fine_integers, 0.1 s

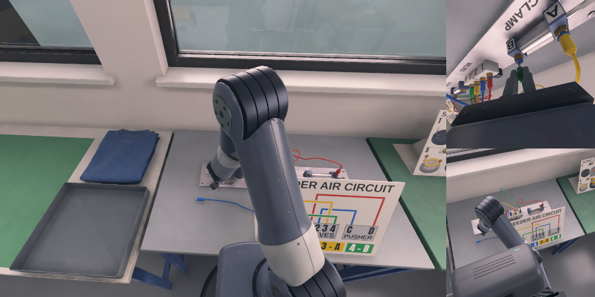R 479 127 95, 58 -27 -77, 41 91 -1, 14. Base. Camera 16 159 781, 63 4 -78, 6 -100 0
47851,12728,9508,5072,24013,-2006,1357,0,0,0

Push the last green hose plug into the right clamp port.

47825,12712,9856,5085,24120,-1989,27,2,-9,-1
